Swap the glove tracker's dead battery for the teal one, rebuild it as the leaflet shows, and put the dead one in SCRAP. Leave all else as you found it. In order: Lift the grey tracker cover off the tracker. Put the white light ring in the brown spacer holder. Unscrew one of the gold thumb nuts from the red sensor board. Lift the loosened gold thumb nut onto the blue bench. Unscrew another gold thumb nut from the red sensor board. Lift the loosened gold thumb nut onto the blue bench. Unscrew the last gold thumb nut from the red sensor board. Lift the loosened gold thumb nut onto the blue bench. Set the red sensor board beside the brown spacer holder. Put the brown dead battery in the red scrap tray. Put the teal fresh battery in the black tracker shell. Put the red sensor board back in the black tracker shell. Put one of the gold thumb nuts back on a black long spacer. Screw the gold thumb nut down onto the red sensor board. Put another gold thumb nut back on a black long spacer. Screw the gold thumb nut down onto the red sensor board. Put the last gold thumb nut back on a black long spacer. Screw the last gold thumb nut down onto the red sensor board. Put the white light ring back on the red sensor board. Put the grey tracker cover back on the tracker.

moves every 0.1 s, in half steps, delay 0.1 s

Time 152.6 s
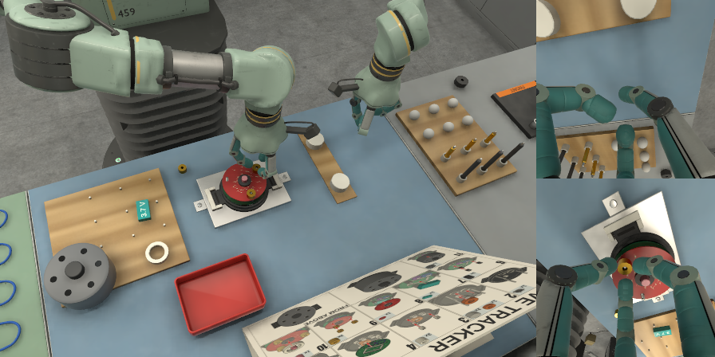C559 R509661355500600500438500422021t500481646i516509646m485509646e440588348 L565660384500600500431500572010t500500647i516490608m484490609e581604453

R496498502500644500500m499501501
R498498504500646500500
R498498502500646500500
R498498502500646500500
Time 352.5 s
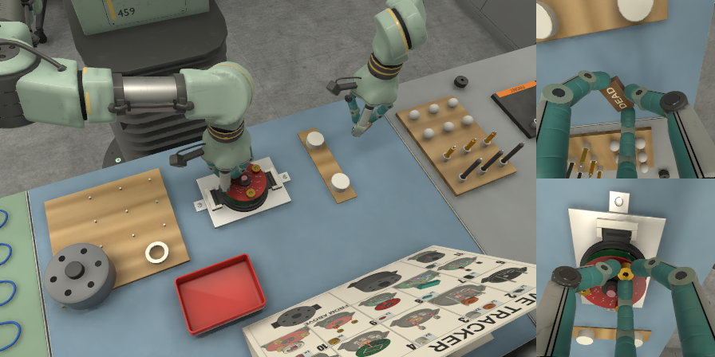C559 R494665349500600500513500599013t500485646i513508645m488507646e424594339 L564660385500600500430500572027t500507646i527488648m474489648e582603453

R496496502500648500500
R496498500500648500500
R496498500500640500500
R498498502500598500500
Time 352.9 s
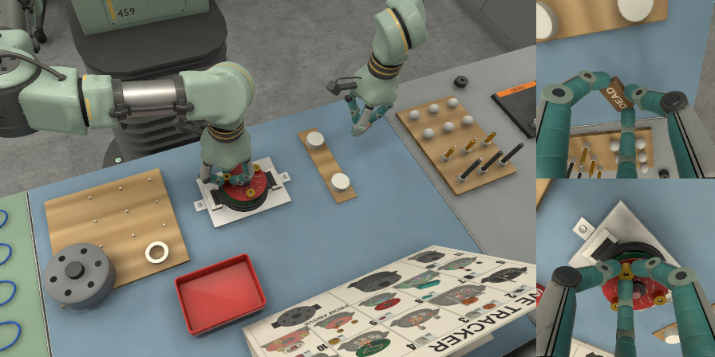C559 R494665349500600500591500542013t500486645i513508646m488507646e424599338 L564660385500600500430500572027t500507646i527488648m474489648e582603453

R498496502500550498500
hold
hold
R498498502500500500500
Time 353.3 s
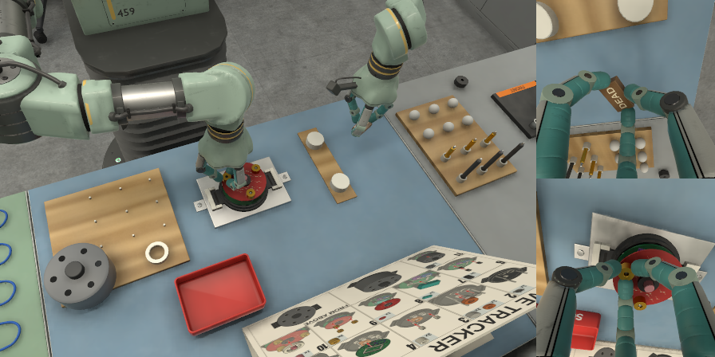C559 R494665349500600500599500511013t500486645i513508646m488507646e424601338 L564660385500600500430500572027t500507646i527488648m474489648e582603453

R498496502t500504498i493497497m507496497
R498492502500498500500t500501499i498499499m502499499
R498488502500492500500t500499500i501500500m499500500
R498482502500474500500t500498500i502501500m498501500
R498478502500448500500t500498500i502501500m498501500
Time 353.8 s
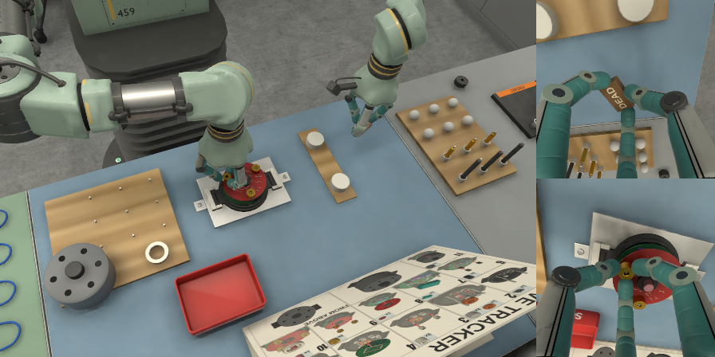C559 R494664349500600500599500517016t500484646i514509646m486508646e424599338 L564660385500600500430500572027t500507646i527488648m474489648e582603453

R498482502500412500500
R496488502500382500500t500498500m498502500
R496492502500362500500t500498500i501501500
R498496502500354500500t500498501m498501501
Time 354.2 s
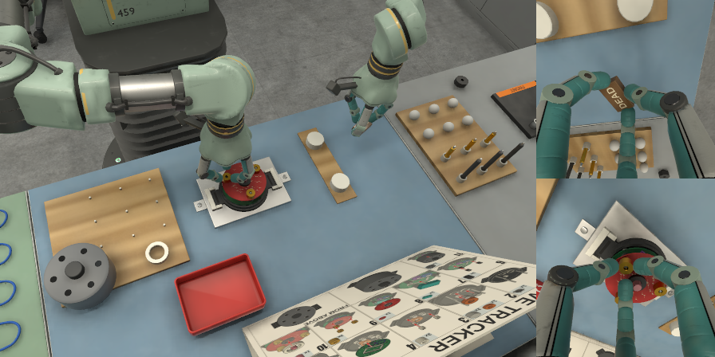C559 R494661349500600500570500571020t500482646i516509646m484509646e424595338 L564660385500600500430500572027t500507646i527488648m474489648e582603453

R498496502500354500500t500498501i501500501
R498498502500354500500
R498496500500354498500
R496498500500352498500m500500499
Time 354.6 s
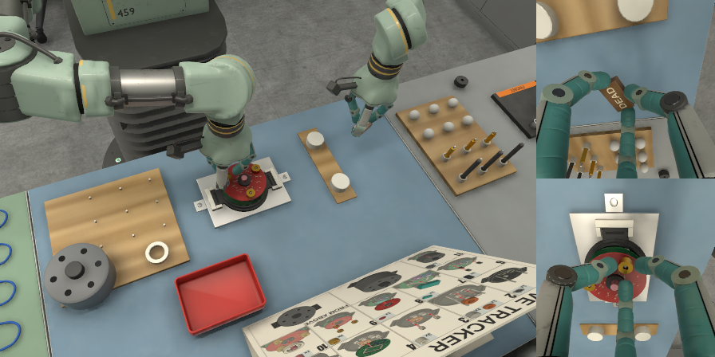C559 R494661349500600500500500600023t500480647i517510647m483510647e424592339 L564660385500600500430500572027t500507646i527488648m474489648e582603453

R496498502500352500500
R496498502498354500500
R498496502498354500500
R498496502500354500500 Lt501497499
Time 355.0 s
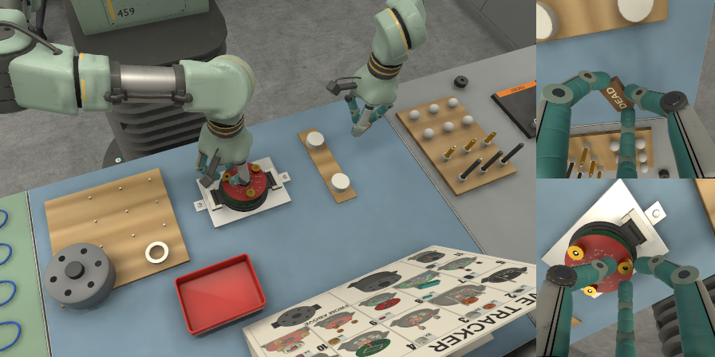C559 R494661349500600500416500555023t500480647i517510647m483510646e425588340 L564660385500600500430500572027t500507646i527488648m474489648e582603453

R498496502500354500500 Lt501497499
R498498500500354500500
R498498502500352498500 Li479505492
R496498502500352500500
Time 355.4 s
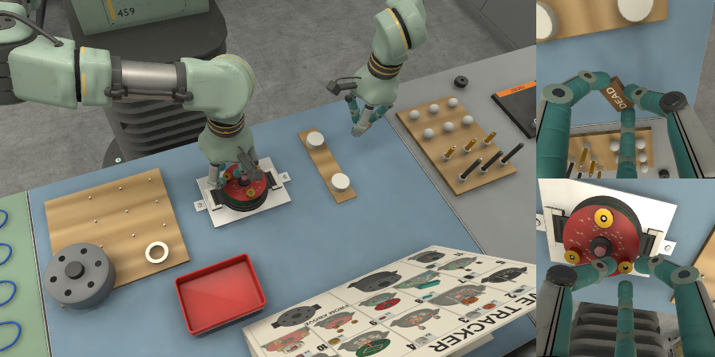C559 R494661349500600500405500470023t500480647i517510647m483510646e425586341 L564660385500600500430500572027t500507646i527488648m474489648e582603453

R496498502500352500500
R498500502500354500500
R498506500500354500500
R498512502500362500500
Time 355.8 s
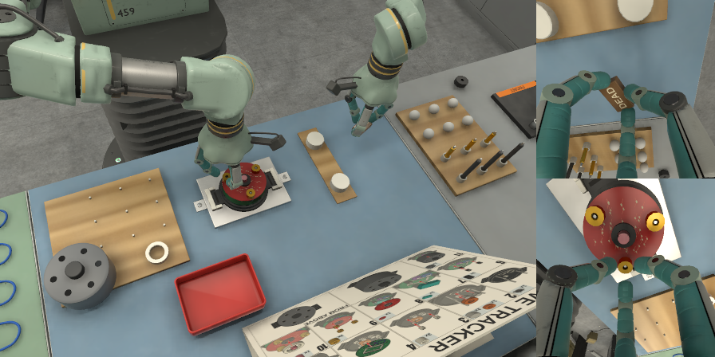C559 R494662349500600500453500412023t500480647i517510647m483510646e425584342 L564660385500600500430500572027t500507646i527488648m474489648e582603453

R498514502500402500500
R498514502
R496510502500484500500
hold
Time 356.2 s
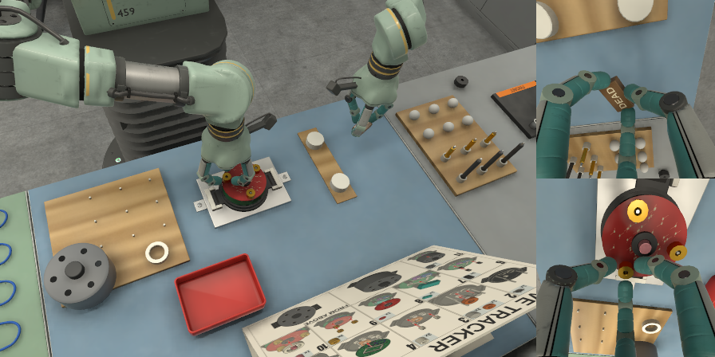C559 R494664349500600500506500400023t500480647i517510647m483510646e426585342 L564660385500600500430500572027t500507646i527488648m474489648e582603453

hold
Ri501500500 Lt501497498
Lt501497498
Rt500504500i496498500m503499501
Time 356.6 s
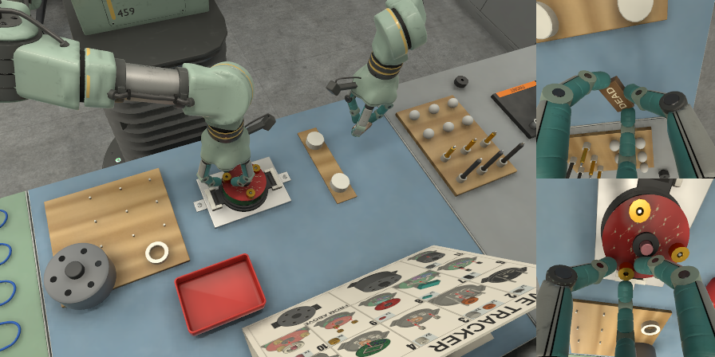C559 R493665349500600500506500400023t500480647i517510647m483510646e426585342 L564660385500600500430500572026t500506646i527488648m474489648e582603453

R498496502500504498500t500505500m504498501 Lt501498499
R498496502500510498500m504498500 Lt501498499
R498498502500526500500t500503499i496497498m504498498 Lt501498499
R498498502500548500500t500506497i492495495m507496496 Lt501498499
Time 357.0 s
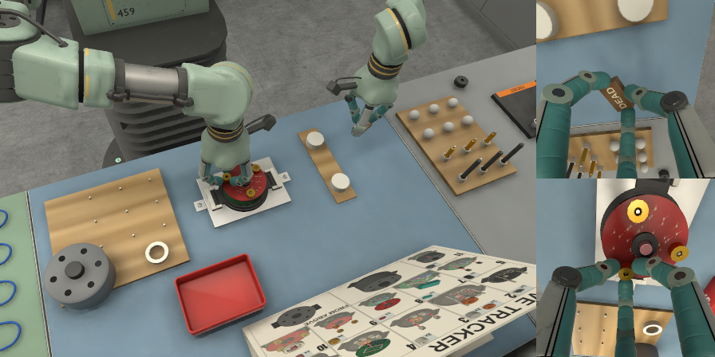C559 R494665349500600500502500400016t500484647i514508647m486508647e426586341 L564660385500600500430500572027t500507646i526488648m474489648e582603453

R498498502500584500500t500503498i495497497m503498498
R498496502500616500500t500504498i494497497m504497498 Lt501497499
R498496500500636500500t500504498i493497497m505496497 Lt501497499
R498496500500644500500t500505497i491497496m506495496 Lt501497499
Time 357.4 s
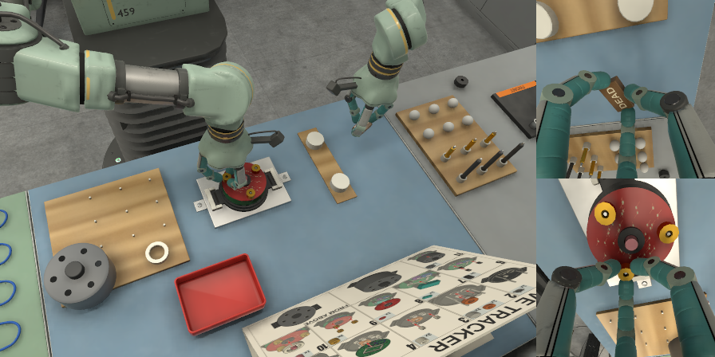C559 R494665349500600500443500418014t500485646i513507646m487508646e426587341 L564660385500600500430500572027t500507646i526488648m474489648e582603453

R496496500500646500500t500506497i490497496m507494496e499520494 Lt501498499
R496496502500648500500t500507497i490496495m508494495 Lt501498499
R496496502500648500500i489496495
R498496502500648500500t500508497i490496495
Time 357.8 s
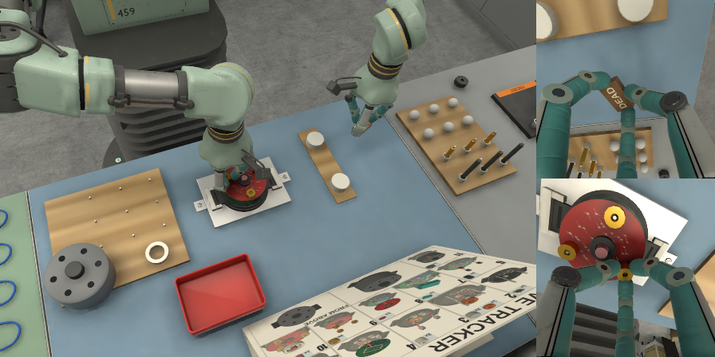C559 R494665349500600500402500481013t500485646i512506646m487507646e425589340 L564660385500600500430500572027t500507646i526488648m474489648e582603453

R496496502500648500500
R496496502500648500500
R496496500500648500500
R496496500500648500500
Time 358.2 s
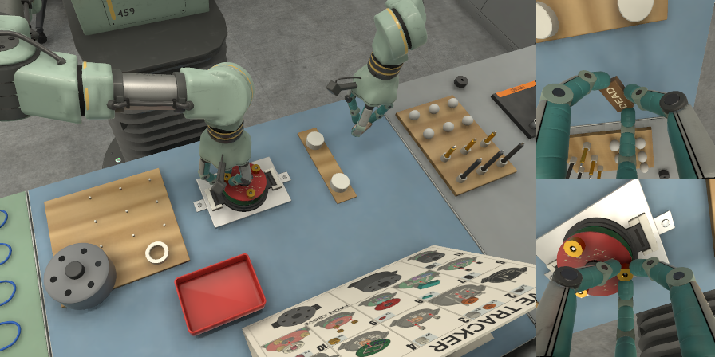C559 R493665349500600500431500573013t500485646i512507646m487508646e425592339 L564660385500600500430500572027t500507646i526488648m474489648e582603453

R496496502500648500500
R496496502500648500500m509493495
R498498502500646500500
R496498502500646500500
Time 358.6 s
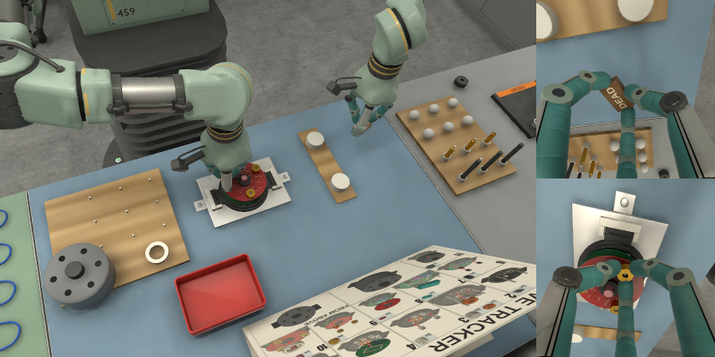C559 R493665349500600500502500600013t500486646i512507646m487508646e424594339 L564660385500600500430500572027t500507646i526488648m474489648e582603453

R496496502500648500500
R496496502500648500500
R496496502500648500500
R496496502500640500500e500536496 Lt501497498
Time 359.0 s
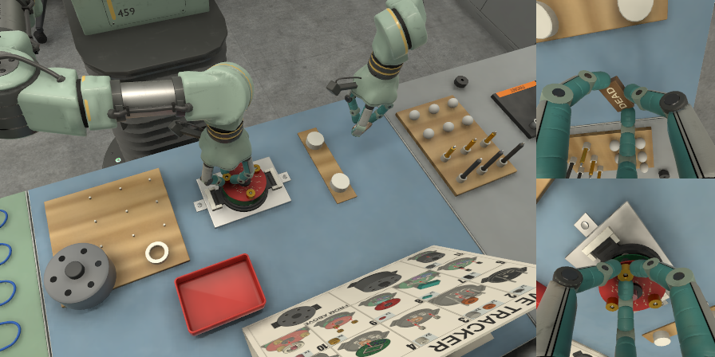C559 R493665349500600500585500552013t500486646i512507646m487508646e424599338 L564660385500600500430500572027t500507646i526488648m474489648e582603453

R496496502500598500500 Lt501497498
R496496502500550500500 Lt501497499i479504493
R498496500500516500500 Lt501498499
Lt501498499
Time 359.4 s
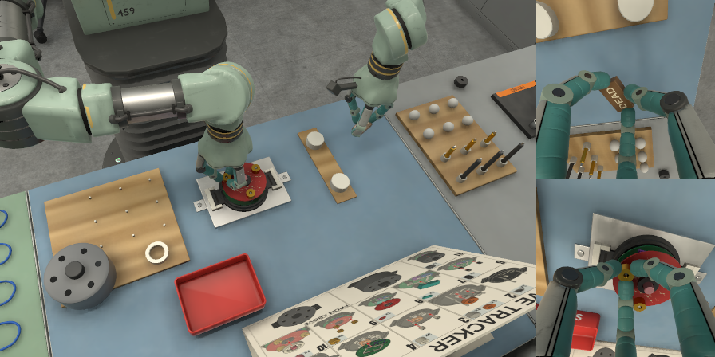C559 R493665349500600500599500511013t500486646i512508646m487508646e424603337 L564660385500600500430500572027t500507646i526488648m474489648e582603453

Lt501497499
R496496502t500505497i492497496m507494496 Lt501497499
R496492502500498500500t500502499i497499499m502498499 Lt501497499
R496486502500492500500t500499500i501500500m499500500 Lt501497498
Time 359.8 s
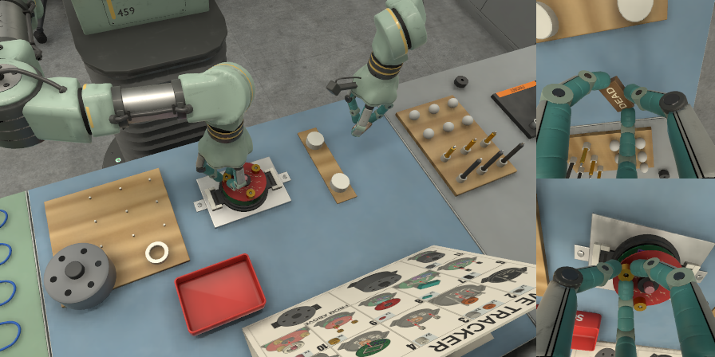C559 R493665349500600500599500511014t500486646i512508646m486508646e424603337 L564660385500600500430500572027t500507646i527488648m474489648e582603453

R496480502500474500500t500498500i502501500m498501500 Lt501498498
R498478502500448498500t500496500i503501499m498501499
R498482502500412500500 Lt501498499
R498488500500380500500t500497500i503501500m499501500 Lt501498499
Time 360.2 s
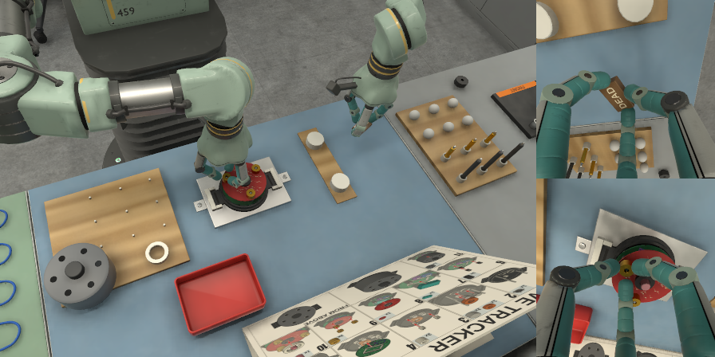C559 R493662349500600500593500538019t500483646i515509646m484509646e423599338 L564660385500600500430500572027t500507645i527488648m474489648e582603453

R498494500498362500500t500498501m499501501 Lt501498499
R498496502500356500500 Lt501497499
R498498504500354500500 Lt501497499
R498496502500354500500t500499500 Lt501497499
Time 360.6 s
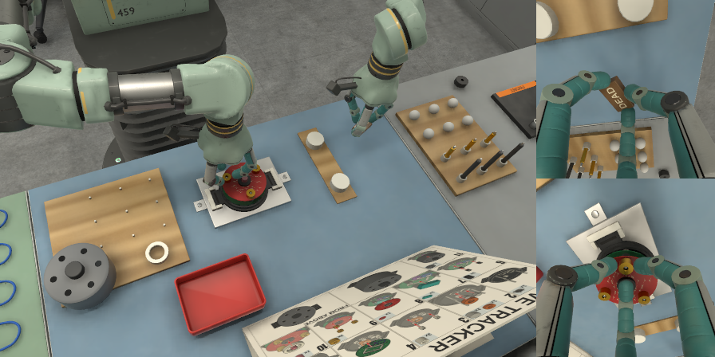C559 R493661349500600500533500594023t500481647i516509646m483510647e424594338 L564660385500600500430500572027t500507646i527488648m474489648e582603453

R498496502500352498500 Lt501497499
R498498502500352500500 Lt501498499
R498498502500352500500 Lt501498499
R498498500498354500500
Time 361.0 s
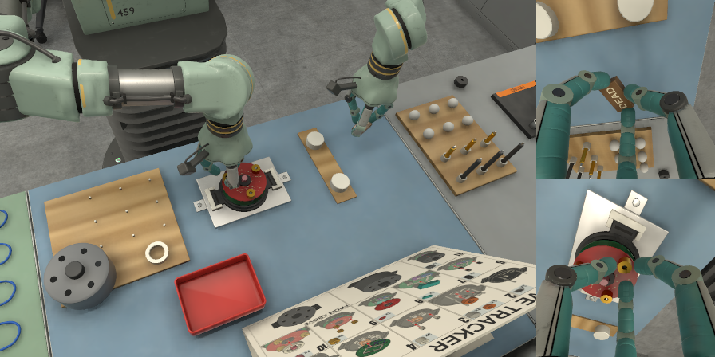C559 R493661349500600500448500585023t500480647i516509646m483510647e424591339 L564660385500600500430500572027t500507646i527488648m474489648e582603453

R496496500500354498500
R496496502500354500500
R496498502500354500500
R498498502500352500500
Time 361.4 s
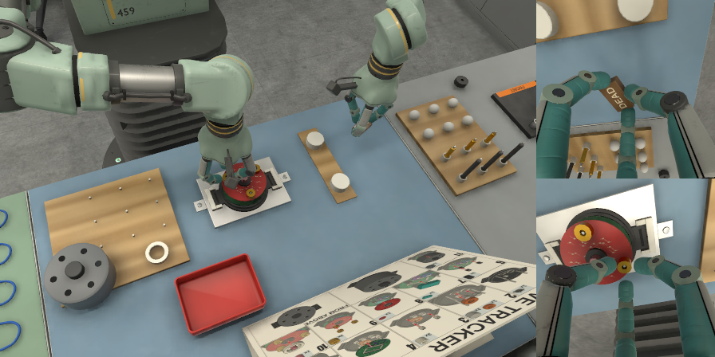C559 R493661349500600500401500514023t500480647i516509646m483510647e425588340 L564660385500600500430500572027t500507646i527488648m474489648e582603453

R498498500500352500500
R498496502500352498500
R498498502500354498500
R496500502500354500500
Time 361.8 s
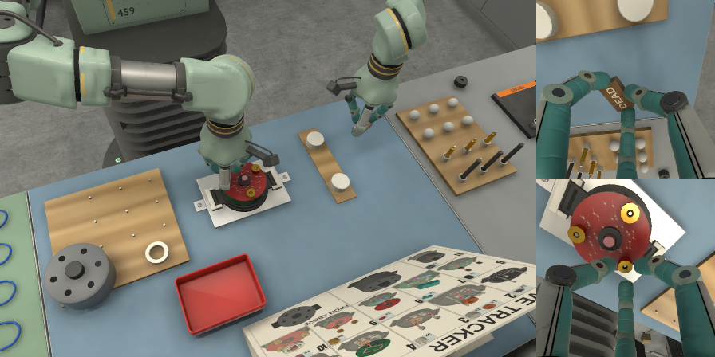C559 R493661349500600500420500440023t500480647i516509646m483510647e425586341 L564660385500600500430500572027t500507646i527488648m474489648e582603453

R498506502498354500500
R498512502498362500500
R498514502500402500500
R498514500
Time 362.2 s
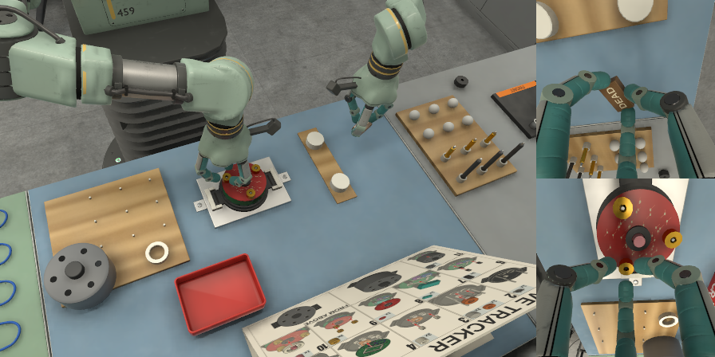C559 R493663349500600500492500400023t500480647i516509646m483510647e425585341 L564660385500600500430500572027t500507646i527488648m474489648e582603453

R498508500500484500500
R498504502
hold
R496498502
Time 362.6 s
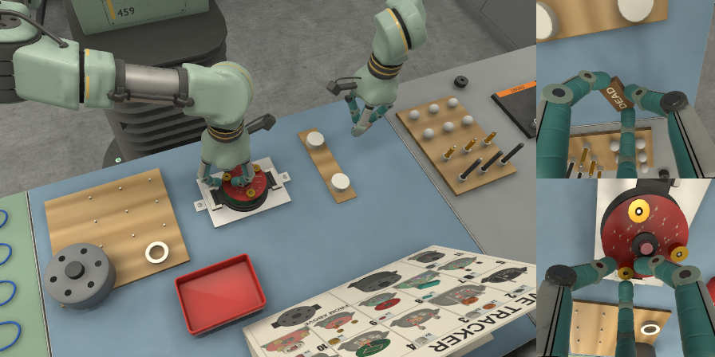C559 R493665349500600500506500400023t500480647i516509646m483510647e426586341 L564660385500600500430500572027t500507646i527488648m474489648e582603453

hold
hold
hold
R498498502500504500500t500505500i497498501m504497500
R498498502500510500500
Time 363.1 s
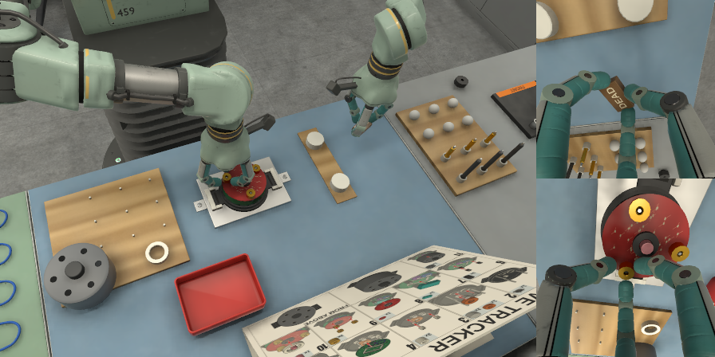C559 R493665349500600500505500400022t500481647i516509646m484510647e426586341 L564660385500600500430500572027t500507646i527488648m474489648e582603453

R498498502500526500500t500505500i496498500
R498498502500546500500t500503499i496498498m504498498
R498498502500582500500t500505497i492496495m507496496
R498498502500616498500i494497497m506497497
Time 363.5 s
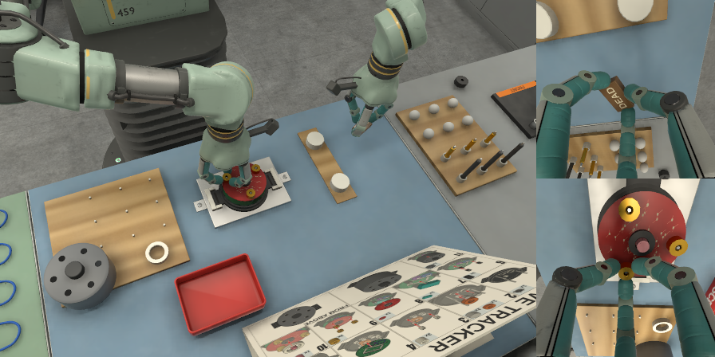C559 R493665349500600500487500401015t500485647i514508647m487508646e426586341 L564660385500600500430500572027t500507646i527488648m474489648e582603453

R498496500500638498500i493497497m506496497
R498496500500646498500t500506497i492496496m507495496 Li479505492
R498496500500646500500i491496495
R498496500500646500500t500507497i490495495m508494495e500520496
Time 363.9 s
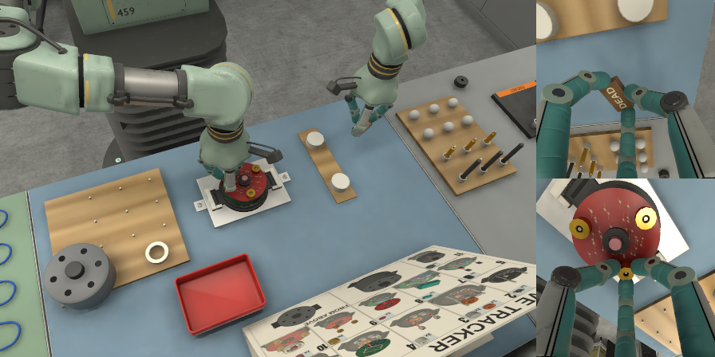C559 R494665349500600500413500450013t500485646i513507646m488507646e425588340 L564660385500600500430500572027t500507646i527488648m474489648e582603453

R496496500500648500500
R496496500500648500500
R496496500500648500500i491496496
R496496500500648500500
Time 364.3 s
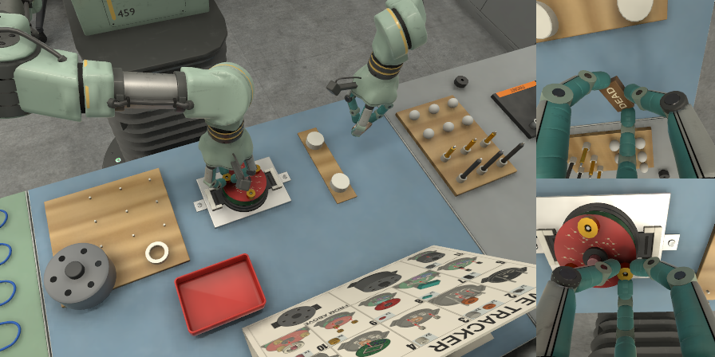C559 R494665349500600500407500536013t500485646i513507646m488507645e425591340 L564660385500600500430500572027t500507646i527488648m474489648e582603453

R496496500500648500500
R496498502500648500500
R496498502500648500500
R496498502500646500500
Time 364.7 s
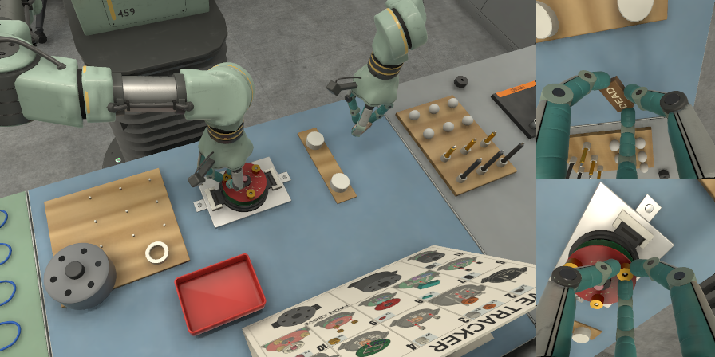C559 R494665349500600500469500595013t500485646i512507646m487507646e424594339 L564660385500600500430500572027t500507646i527488648m474489648e582603453

R494496501500646500500
R494496501500646500500
R494496501500648500500t500507497i493495496e497534494
R496498502500648500500
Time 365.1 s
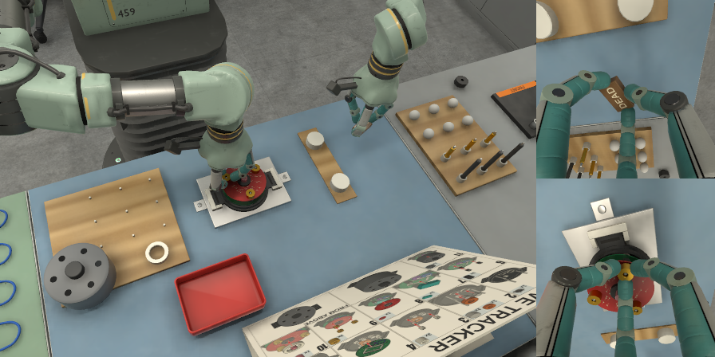C559 R493665349500600500544500590013t500485646i512508646m487507646e424597338 L564660385500600500430500572027t500507646i527488648m474489648e582603453

R496498502500648500500
R496498502500640500500m509492495
R496496502500598500500
R496496502500550500500
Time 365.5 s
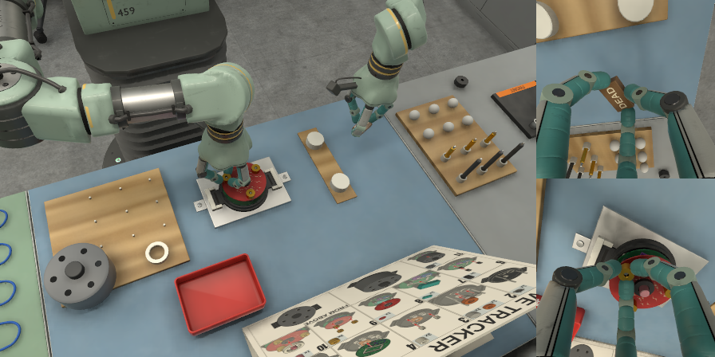C559 R493665349500600500597500525013t500486646i513507646m488508646e424603337 L564660385500600500430500572027t500507646i527488648m474489648e582603453

R496496502500516500500
hold
hold
R496492502500498500500t500505498i493496497m507493496
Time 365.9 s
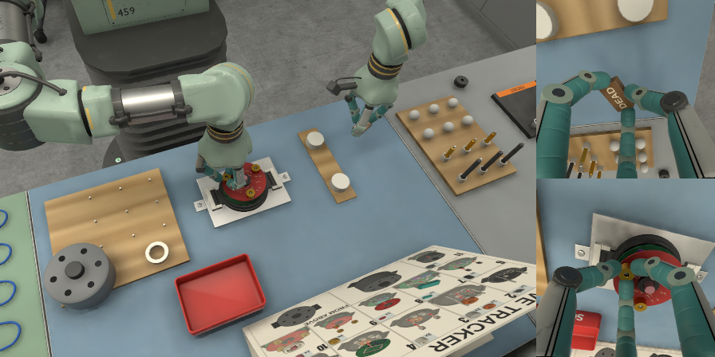C559 R493665349500600500599500511013t500486646i513507646m488508646e424604337 L564660385500600500430500572027t500507646i527488648m474489648e582603453

R496486502500492500500t500502499i498499499m502498499
R496480502500472500500t500499500i501500500m499500500
R498478502500446500500t500498500i502501500m498501500
R498480502500410500500t500497500i503501500m498501500
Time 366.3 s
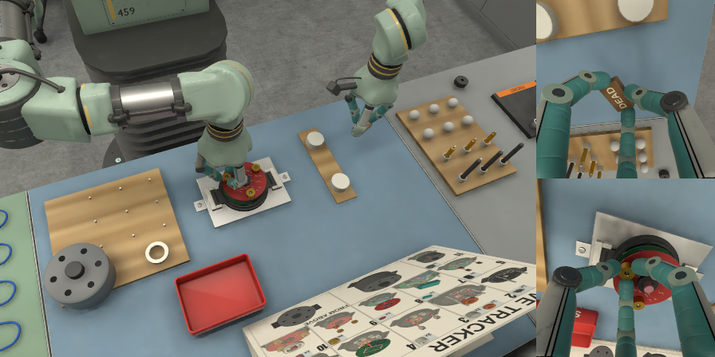C559 R493663349500600500597500525015t500485646i514508646m487508646e423601337 L564660385500600500430500572027t500507646i527488648m474489648e582603453

R498486502500382500500t500496500
R498492502500362500500m498501500
R498496502500356500500t500498501i501501500m498501500
R498498502500354498500t500498501
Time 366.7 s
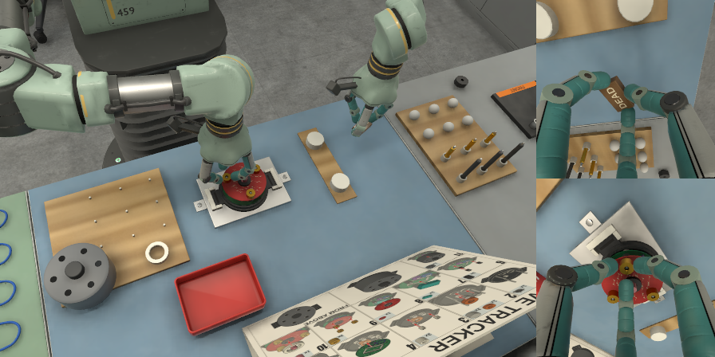C559 R493661349500600500553500585021t500481646i517509647m484510646e424596338 L564660385500600500430500572027t500507646i527488648m474489648e582603453

R498498502500354498500
R498498502500354500500m499500500
R498496502500352500500
R498496502498352500500
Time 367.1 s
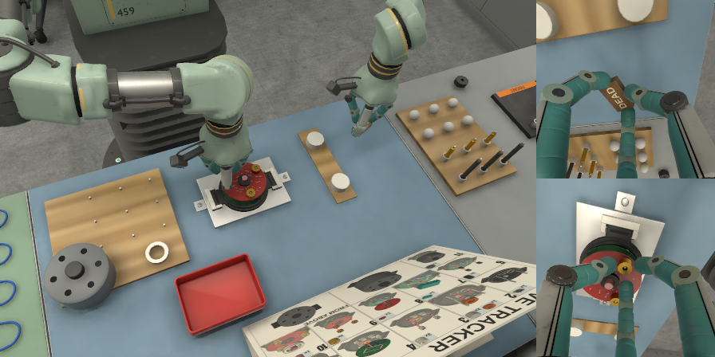C559 R493661349500600500468500595023t500480647i517510646m483510646e424592339 L564660385500600500430500572027t500507646i527488648m474489648e582603453

R498496502500354500500
R498498502500354500500
R498498500500354500500
R496498500500352498500
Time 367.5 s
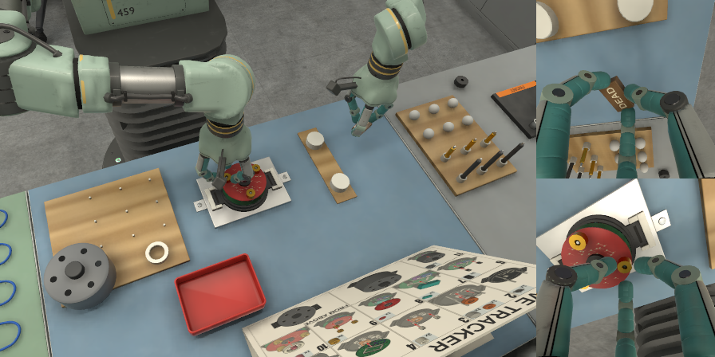C559 R493661349500600500406500535024t500480647i517510646m483510646e425589340 L564660385500600500430500572027t500507646i527488648m474489648e582603453

R496496500500354498500
R496498502500354500500
R498496502498354500500
R498498502500352500500
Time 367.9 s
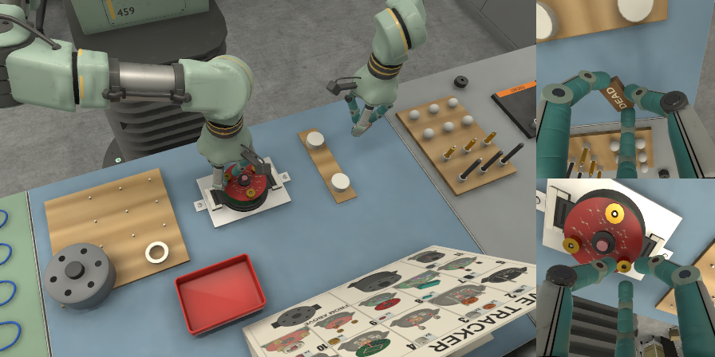C559 R493661349500600500414500450024t500480647i517510646m483510646e425586341 L564660385500600500430500572027t500507646i527488648m474489648e582603453

R498500502500352500500
R498506502500354500500
R498512502500362498500
R496516502500402500500
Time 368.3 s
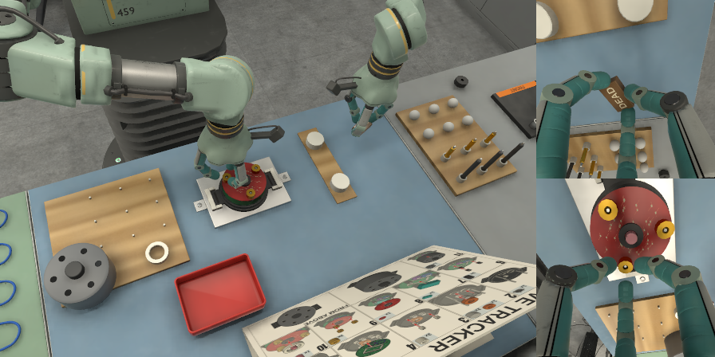C559 R493662349500600500483500401024t500480647i517510646m483510646e425585341 L564660385500600500430500572027t500507646i527488648m474489648e582603453

R498514500
R498508502500484500500
hold
hold
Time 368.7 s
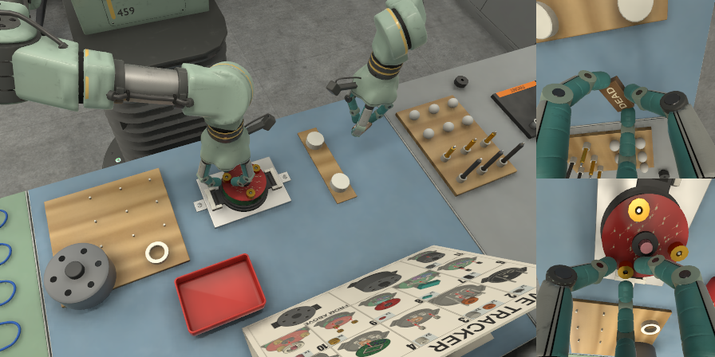C559 R493665349500600500506500400024t500480647i517510646m483510646e426586341 L564660385500600500430500572027t500507646i527488648m474489648e582603453

hold
R498498500500504500500t500504500i497498500m503498500
R498498502500510500500t500505500i496498500m504498500
R498498502500526500500t500505500i496498500m504498500
R498498502500548500500t500503499i497498499m503498499
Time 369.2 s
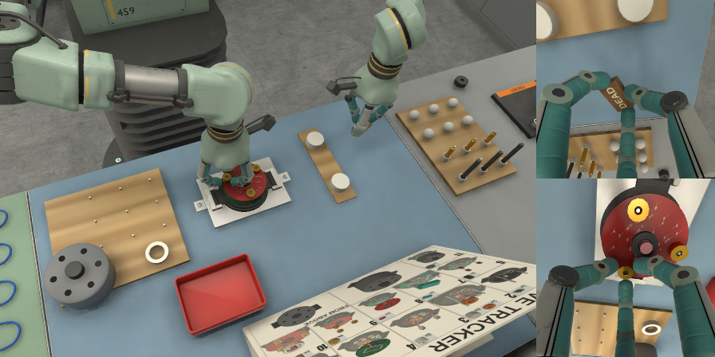C559 R493665349500600500502500400018t500484647i515508647m485509647e426586341 L564660385500600500430500572027t500507646i527488648m474489648e582603453

R496498502500584500500t500505497i493496496m506496496
R496498500500616500500t500505497i492496496m506496496
R496496500500636500500t500506497i491496496m506496497e500518496
R498496500500644500500t500507497m506496497
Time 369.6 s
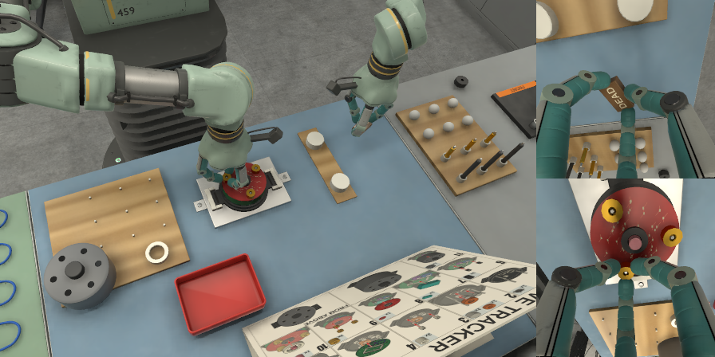C559 R493665349500600500452500412014t500485646i514507646m488507645e425588341 L564660385500600500430500572027t500507646i527488648m474489648e582603453

R498496502498648500500t500508497i490496496m507495497
R496496502498648500500t500509496i489496495m508495496
R496496502500648500500m509494496
R496496500500648498500
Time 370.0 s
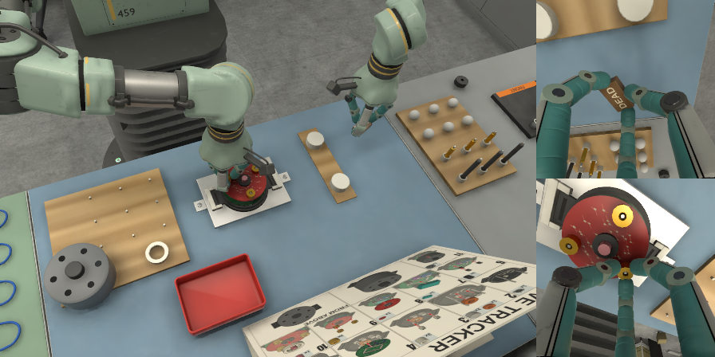C559 R494665349500600500402500481013t500485646i513506646m488507646e425590340 L564660385500600500430500572027t500507646i527488648m474489648e582603453

R496496500500648498500i490496495
R496496500500648500500
R496498502500648500500
R498498502500648500500e501530494 Lt501497498
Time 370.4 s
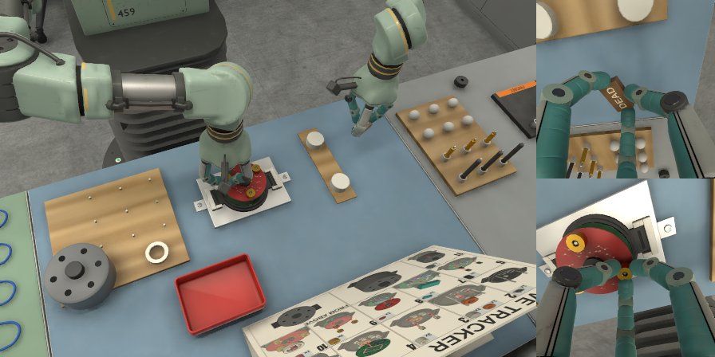C559 R493665349500600500424500565013t500485646i512507646m487507646e424593339 L564660385500600500430500572027t500507646i527488648m474489648e582603453

R496496502500648500500 Lt501497498
R496496500500648500500 Lt501497499
R496496502500648500500 Lt501498499
R496498502500648500500i491495495m510493494 Lt501497499
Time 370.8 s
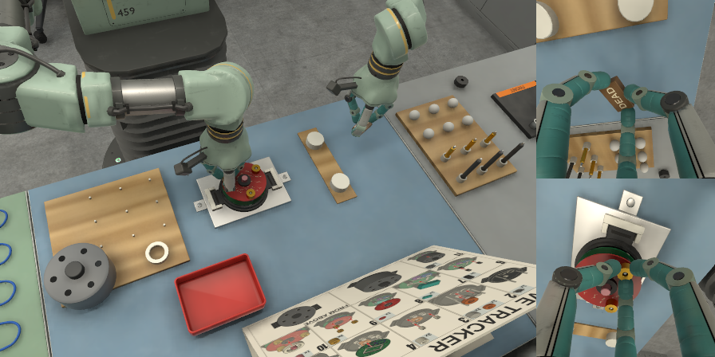C559 R493665349500600500491500600013t500486646i512507646m487508646e424597338 L564660385500600500430500572027t500507645i527488648m474489648e582603453

R496496502500646500500 Lt501497499
R496496502500646500500 Lt501497499
R496496502500648500500 Lt501497499
R496496500500640500500 Lt501497498
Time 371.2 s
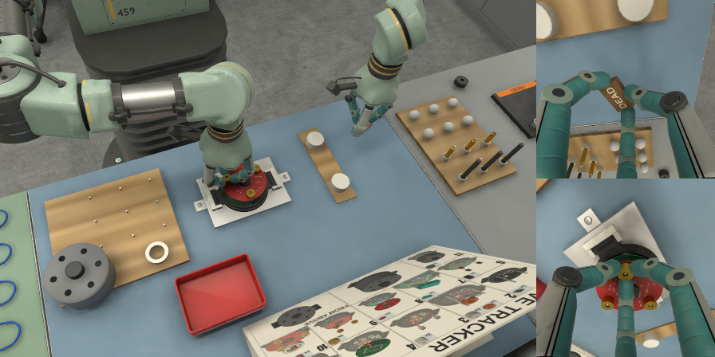C559 R493665349500600500579500561013t500486646i512507646m487508646e424602337 L564660385500600500430500572027t500507646i527488648m474489648e582603453

R496498500500598498500 Lt501497498
R496496500500552498500 Lt501497498
Lt501498499
R496496502 Lt501498499
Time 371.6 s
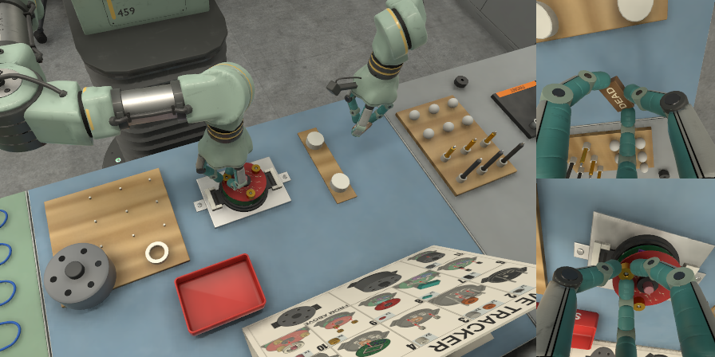C559 R493665349501600500599500512013t500486646i513507646m488508646e423605337 L564660385500600500430500572026t500506645i527488648m474489648e582603453

Lt501498499
R496496502500498500500t500505498i492496496m507493496 Lt501497499
R496492502500496500500t500502500i497499499m502498499 Lt501497499
R496486502500490500500t500499500i501500500m499500500 Lt501497499
